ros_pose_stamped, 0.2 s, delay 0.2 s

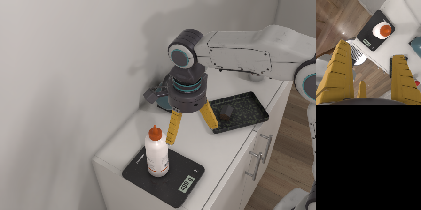R 431 15 1081, 1 0 -100, 84 -54 1, 101. Camera 133 517 1768, 42 -55 -72, -82 -56 -5
pose: {position: {x: 0.4308, y: 0.0153, z: 1.0814}, orientation: {x: 0.877, y: 0.481, z: 0.003, w: 0.002}}
gripper: {position: 0.1008}

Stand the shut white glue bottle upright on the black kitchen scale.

finished: true
